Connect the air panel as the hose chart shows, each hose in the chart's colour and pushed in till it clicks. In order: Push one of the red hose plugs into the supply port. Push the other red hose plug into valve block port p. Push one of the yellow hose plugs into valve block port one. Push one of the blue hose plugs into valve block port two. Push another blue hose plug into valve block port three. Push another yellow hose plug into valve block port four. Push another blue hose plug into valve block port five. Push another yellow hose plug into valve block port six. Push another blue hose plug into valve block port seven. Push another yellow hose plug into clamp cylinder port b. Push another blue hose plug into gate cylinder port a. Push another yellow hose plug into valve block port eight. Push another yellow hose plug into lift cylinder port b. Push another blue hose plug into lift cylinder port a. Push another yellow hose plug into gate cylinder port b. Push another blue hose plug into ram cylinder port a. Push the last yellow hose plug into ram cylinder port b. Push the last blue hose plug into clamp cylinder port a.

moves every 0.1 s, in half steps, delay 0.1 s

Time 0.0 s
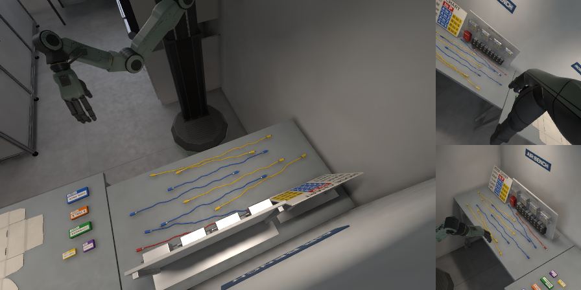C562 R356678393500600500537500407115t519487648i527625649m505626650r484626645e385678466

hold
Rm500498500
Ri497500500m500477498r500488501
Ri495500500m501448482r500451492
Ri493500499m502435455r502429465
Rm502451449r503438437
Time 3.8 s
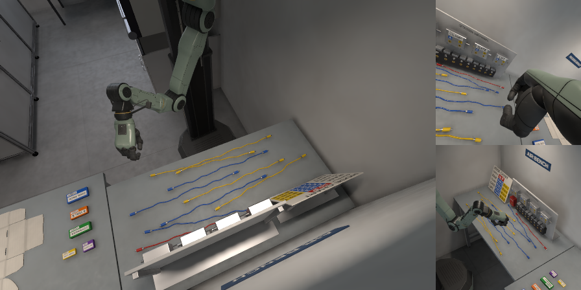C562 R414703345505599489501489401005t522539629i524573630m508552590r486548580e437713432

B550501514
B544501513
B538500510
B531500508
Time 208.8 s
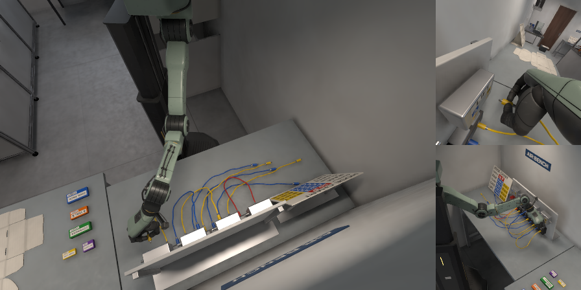C562 R427732268514596475408503461000t523543628i525568631m508554574r486553566e450697381

hold
hold
R508508485496504499500
R513514469491506497500
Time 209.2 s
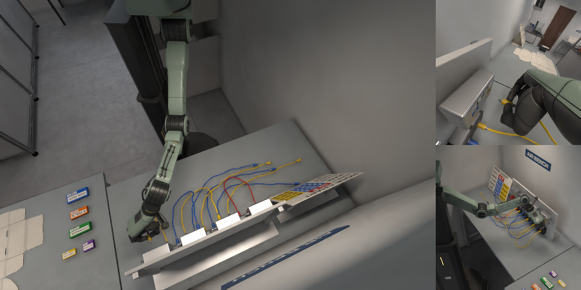C562 R427732268514596475408503461000t523543628i525568631m508554575r486553567e450698381

R513510469493504497500t501510495i502489494m500500501r500499501
R509502478498502498500t501513493i503487492
R506498487t501515492i503485491
R504498489t501514492i502486491
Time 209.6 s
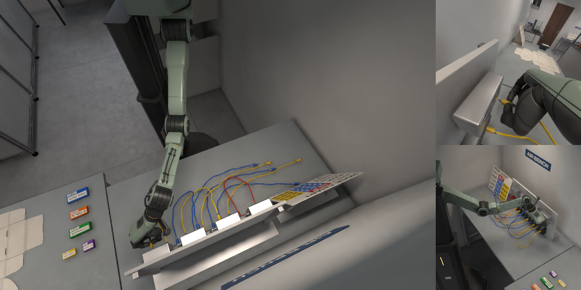C562 R430734261515595471407504464000t523543628i525568631m508554576r486552567e451693378

R504498489t500510495i499489494m500501499r500501499
R504498489t501509495i501490494m500500499
R505498491t502512494i502488493
R505498491t503514493i503486492r500499500
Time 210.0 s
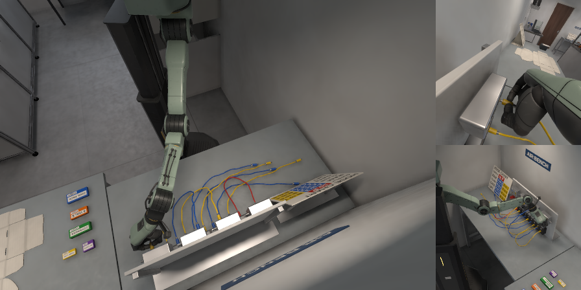C562 R431734260515595471407504464000t522543628i524568631m508555575r486552567e451691376

R507496491t503516491i503484490m500500501
R509496492t504518490i504482489
R509496492t504520489i503480487
Rt505521488i503479485
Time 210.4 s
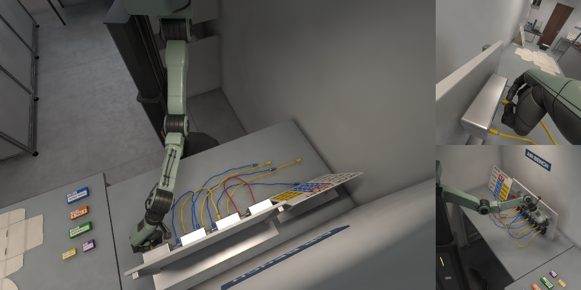C562 R431734259515595471407504465000t521544628i526568631m508554576r486552567e451690376

hold
hold
hold
hold
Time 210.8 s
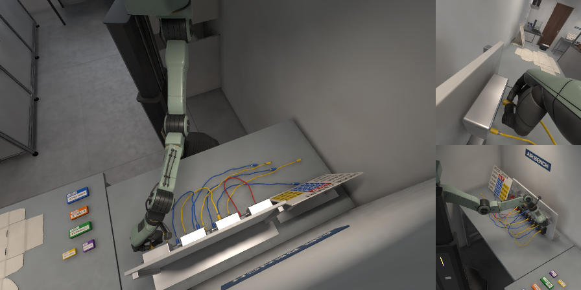C562 R431734259515595471407504465000t521544628i524568631m508554576r486551567e452690376

hold
R510498488
R515498483
R519500479
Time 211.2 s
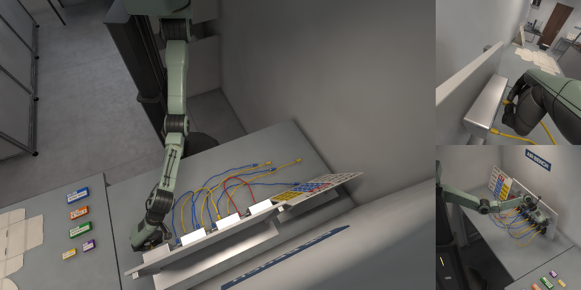C562 R431734259515595471406504465000t520544628i524569631m508554576r486551567e452690375

R520500476
R517498479
R515494483
R511496490
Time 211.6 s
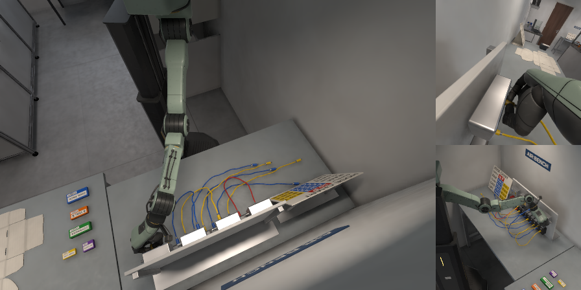C562 R432734257515595471406504465000t519544627i524569631m508554576r486551567e452687374

R504498497
R500498502
R499498506
hold
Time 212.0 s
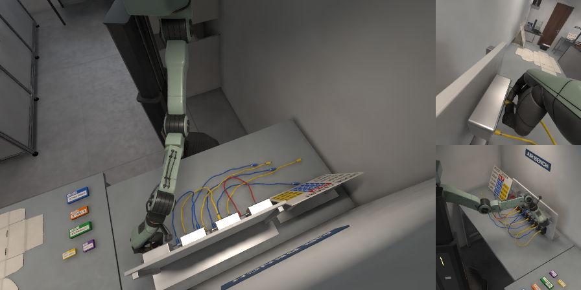C562 R432734258515594470407504465000t520544628i524569631m508554576r486551567e452689375

hold
hold
hold
R500500502t503520489i504480487
Rt501510495i502490494
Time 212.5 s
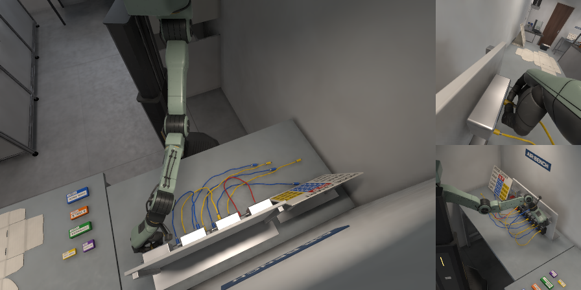C562 R432734258515594471407504464000t521544628i524568631m508554576r486551567e452689375

Rt501500500i500499500
Rt500499500i499500500
Rt500499500i500501500
R500500502t500499500i500501500
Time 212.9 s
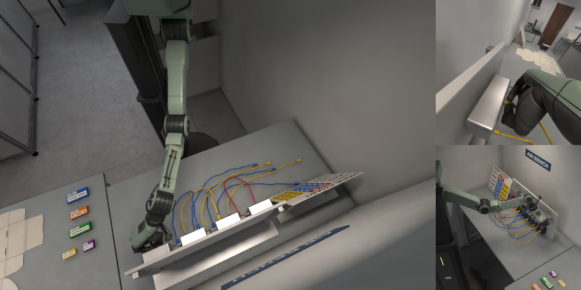C562 R432734258515594471407504464000t521543628i524569632m508554576r486551567e452689375

Rt500498500i500502500
Rt500496499i500504499
hold
Rt500498500i499503499m500499502r500499502
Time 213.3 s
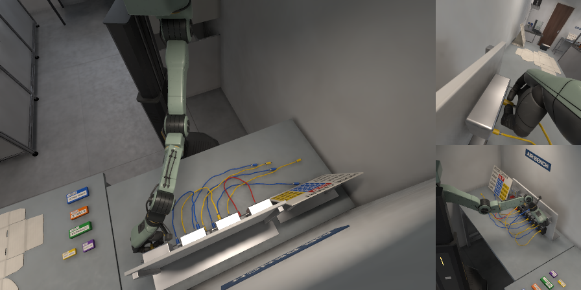C562 R432734258515595471407504464004t521540628i524572631m508554576r486551567e452690375

Rt501500501m500499506r500499506
R499490504m500500507r501497508
R497476509m500500507r501497508
R491468522i500499500m500500507r500499506
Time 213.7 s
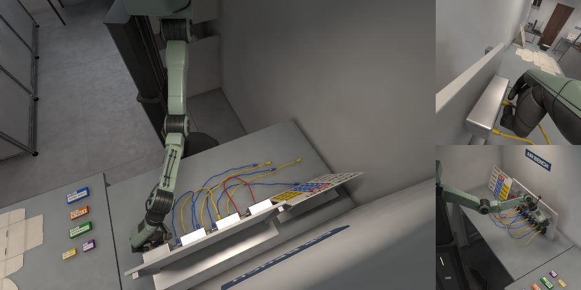C562 R432732259515594471407503464006t522539628i524574631m508553582r487549574e452690375

R484466537m500499506r500500504
R485470553500498500500r500501503
R493476568500496500500r500500502
R514484575502492500500m500500501
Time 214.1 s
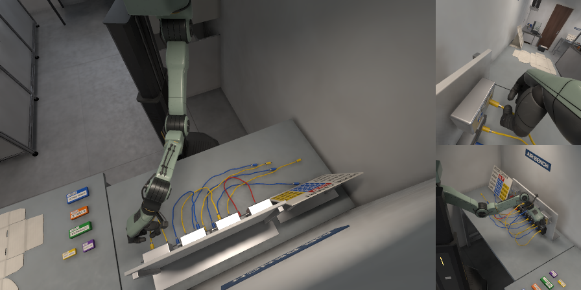C562 R429725268515594470407503463005t522539628i524574631m508552589r487549579e450697381

R549494573502484498500
R577502570500478498500
R585504571500478498500
R587504571502478498500
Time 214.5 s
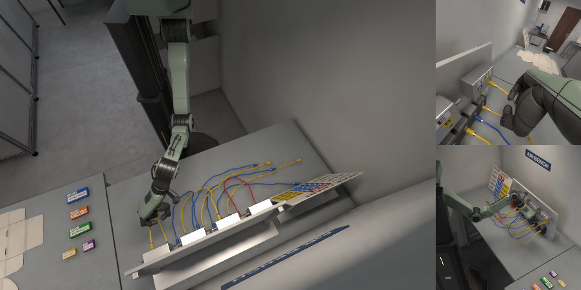C562 R440724284519594471412503452005t522539628i524574631m508552589r487548580e453710393

R587504569502476498500
R587506569502476498500
R587508569502476498500
R587510571502476498500
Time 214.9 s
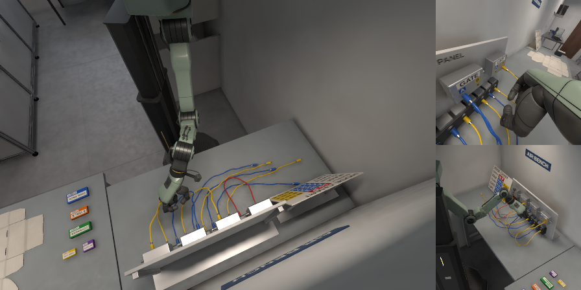C562 R459725300524594475421504438005t522539628i524574631m508552589r487548580e458719406

R587510571502476498500
R587514569502476498500
R586520567501478496500
R584526567499478496500
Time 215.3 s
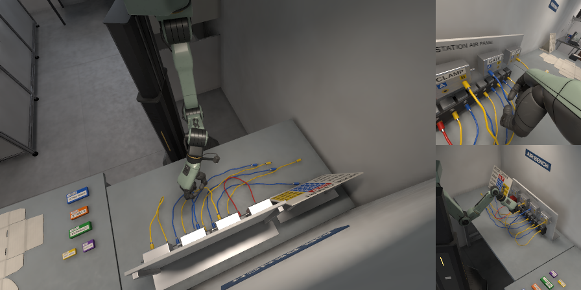C562 R478728315529593480433505426005t522539628i524574631m508552589r487548580e462725418

R582534565500476498500
R580544564502476498500
R579550562501476496500
R577554560499476496500
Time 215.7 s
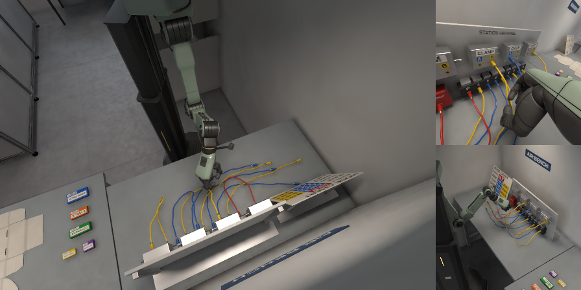C562 R496736330533593485447505415005t522539628i524574631m508552589r487548580e464730431

R575558560500476498500
R573558559500478498500
R573558559499478496500
R573558559499476496500
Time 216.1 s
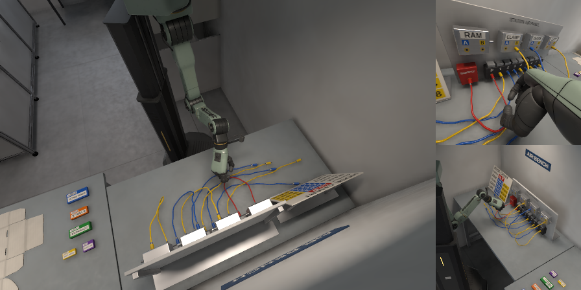C562 R513748343537593490463505407005t522539628i524574631m508552589r487548580e461733444

R573556559499476496500
R570556557502478498500
R565552552502480498500
R561548549499480496500
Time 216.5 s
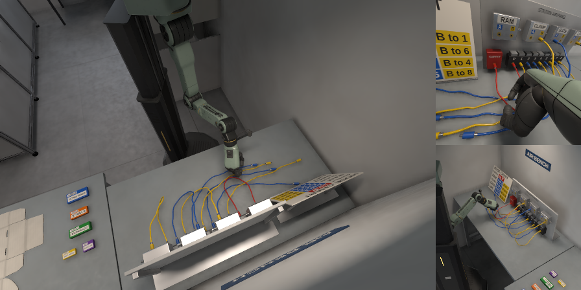C562 R529760356539592497479505402005t522539628i524574631m508552589r487548580e458734452

R558544545499482496500
R554542544500484498500
R554542542500484498500
R544536535500486498500
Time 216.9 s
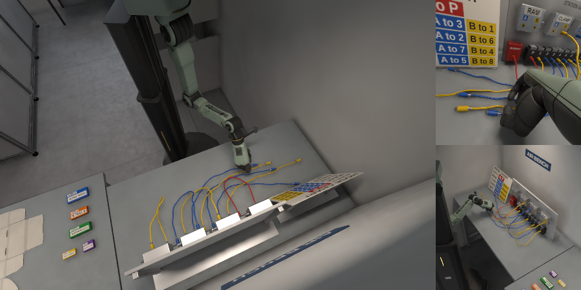C562 R541770367540592501492505400005t522539628i524574631m508552589r487548580e457734456

R523518518
hold
hold
hold
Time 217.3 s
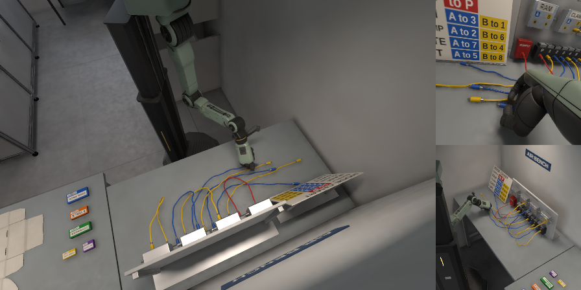C562 R546774370540591503497505400005t522539628i524574631m508552589r487548580e457734456

hold
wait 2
R500498500
hold
hold
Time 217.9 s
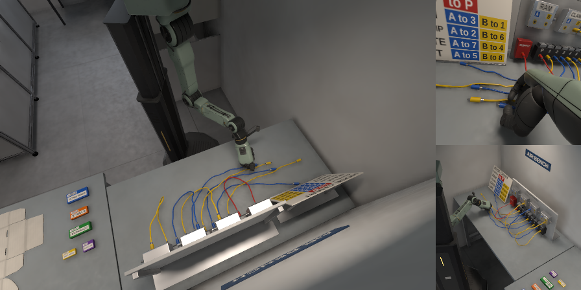C562 R546774370541591503497505400005t522539628i524574631m508552589r487548580e457734456

R507514493
R512526488
R507528493
R500522502
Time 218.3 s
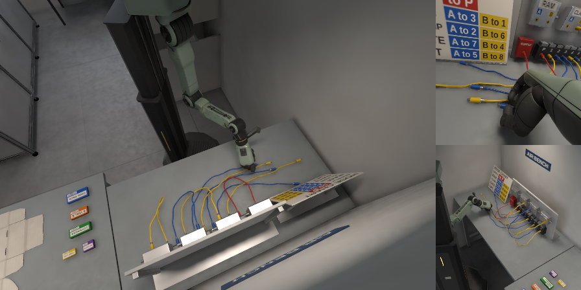C562 R547776369541591503497505400005t522539628i524574631m508552589r487548580e458734455

R497512517
R494502527
R493500532
R495502529
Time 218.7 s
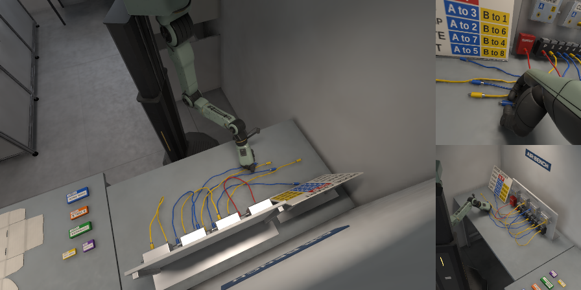C562 R547779372541591503497505400005t522539628i524574631m508552589r487548580e456734457

R497508519
R501512506
R502510498
R501504494
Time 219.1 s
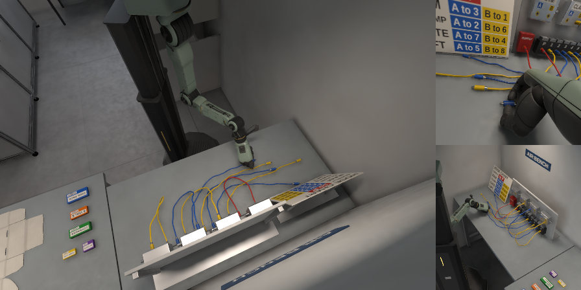C562 R546781376541591503497505400005t522539628i524574631m508552589r487548580e454734459

hold
R500500498
hold
Ri500501500
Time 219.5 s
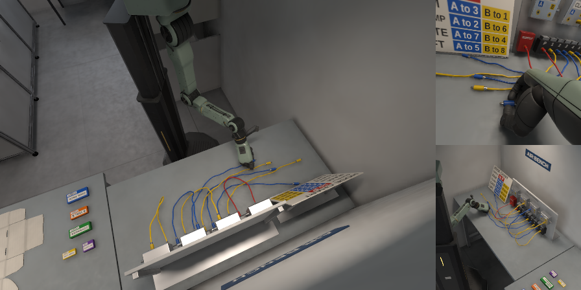C562 R546781375541591503497505400004t522539628i524573630m508552589r487548580e454734459

hold
R496498499
R494496499
R494498499
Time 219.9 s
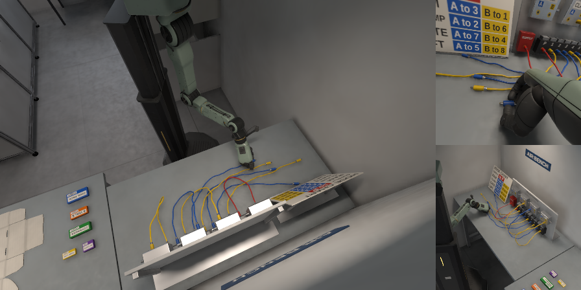C562 R546781375540591503497505400005t522539628i524574630m508553589r487548580e454734459

R498502500
hold
R500502500
hold
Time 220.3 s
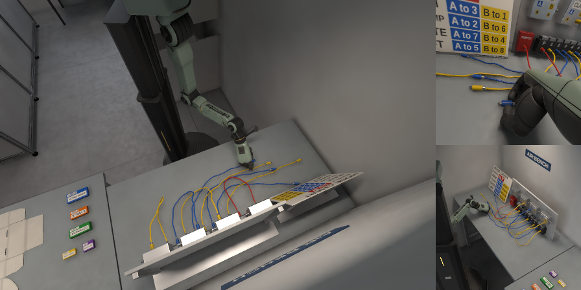C562 R545781375541591503497505400005t522539628i524574630m508553589r487548580e454734459

hold
Rt500501500i500499500
Rt500504500i500495500
hold
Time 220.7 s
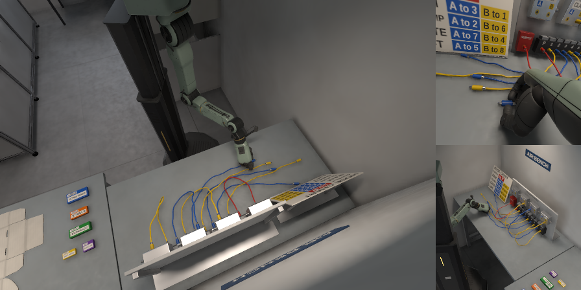C562 R545781375541591503497505400005t522539628i524574630m508553589r487548580e454734459

Rt500504500i500495500
R500500500t501504498i501496498
Rt501512493i502489493m500500497r500500497
Rt503520488i504482488m500500496r500500496
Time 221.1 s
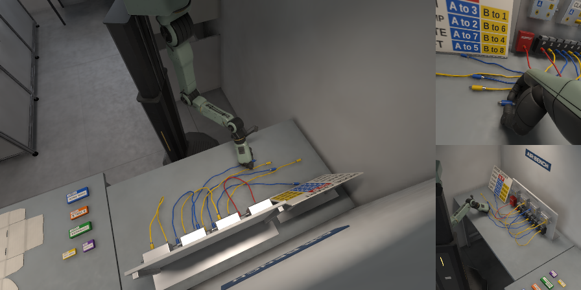C562 R545781375541591503497505400001t522542629i524570631m508553589r487548580e453734459

Rt503521487i504481488
R500494500i504480488m500500496r500500497
R498472500500510500500t502520489m500500496r500500497
R490448500500522502500m500500496r500500497
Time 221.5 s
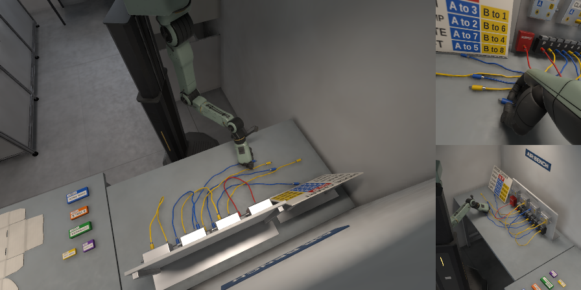C562 R545781375541591503497505400000t524544627i525569629m508553585r487548576e454734459

R464438490501522504500t501518490i503482489m500500496r500501497
R434440479501516504500t502520488i504480487m500500496r500501497
R410456472500516502500r500501497
R398472470501520504500m500500497r500501497
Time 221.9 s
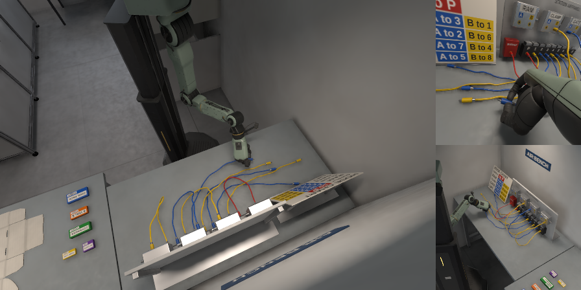C562 R537769372539592497482505402000t524544628i525569630m508553580r487549572e453734460

R395482469501520504500m500501497r500501497
R395486469501518504500
R395486469499518504500r500502498
R393488469499518504500
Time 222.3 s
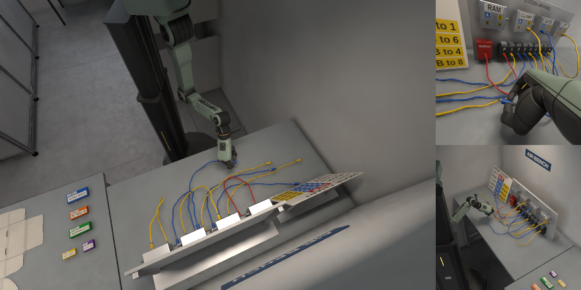C562 R514764365537593493469505405000t524544628i524569630m508554576r487550568e449734465

R393488469499516504500
R393488469501516504500
R393486467501518504500
R393486467499520506500
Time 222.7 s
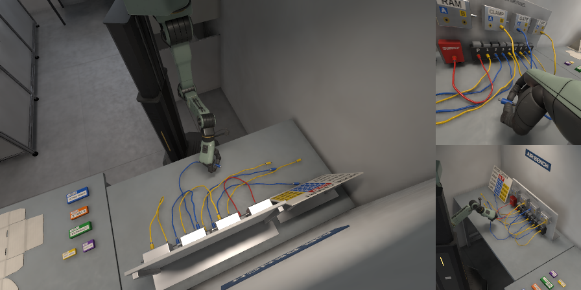C562 R491761358535593489457505410000t524544628i524569630m508554576r486552567e449734470

R395486467499518506500
R395488469499516504500
R393492469499516504500
R393496467499518504500
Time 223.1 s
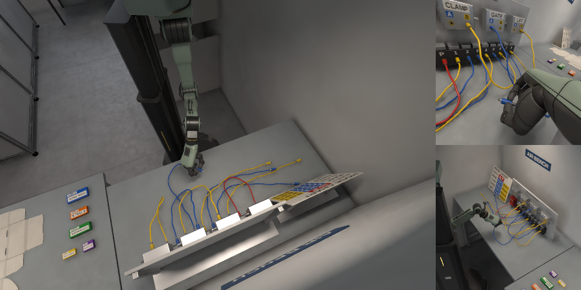C562 R468758351531594484446504416000t524544628i524569630m508554576r486552567e452734468

R393498465501518506500
R396496461501518506500
R412486444499520506500
R429474427499522506500
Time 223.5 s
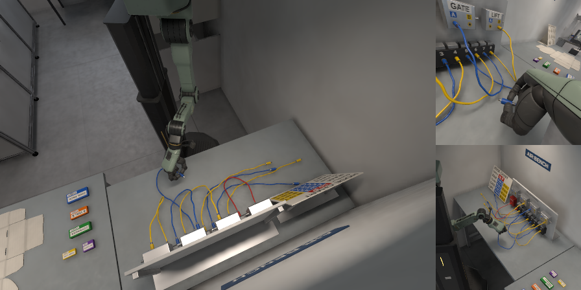C562 R445757343527594481436503424000t524544628i524569630m508554576r486552567e453734460

R455460414501522504500
R480450406501520504500
R496446401499518506500
R502446402499518504500t501520489
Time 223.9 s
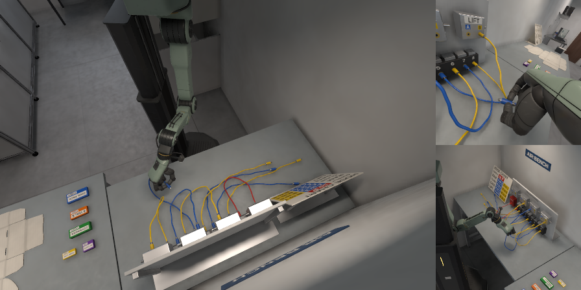C562 R434749325522595477424502435000t524544628i524569630m508554576r486552567e451732439

R504444404499518504500
R505444406501516504500
R506448404501516504500
R504450402499518504500
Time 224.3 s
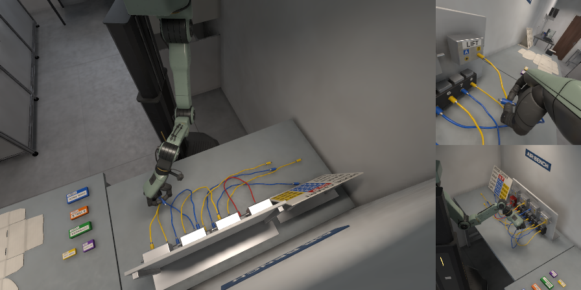C562 R434737304516596475416500445000t523544628i524569630m508554576r486552567e451723414

R506458402498518502500
R510472405498516502500
R517502418498514502500
R520524436498510502500
